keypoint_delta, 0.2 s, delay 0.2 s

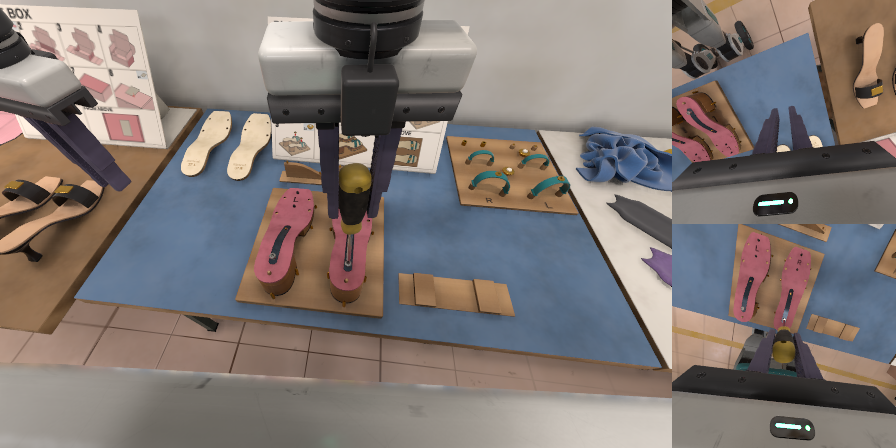R 19 229 189, 0 100 0, 100 0 2, 33. L -343 284 285, 0 100 0, -95 0 31, 19. Head 3 55. Camera 464, 0 82 58, 100 0 0

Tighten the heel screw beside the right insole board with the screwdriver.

R500505500533499507467499494 L500500500
